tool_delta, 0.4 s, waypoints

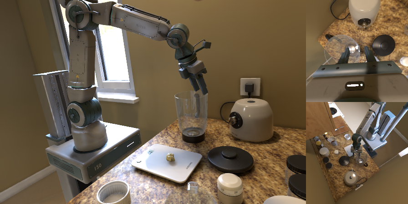R 168 169 712, 35 92 20, 33 8 -94, 46. Camera 406, -3 27 96, 99 12 0

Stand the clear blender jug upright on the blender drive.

R472506567501501499500
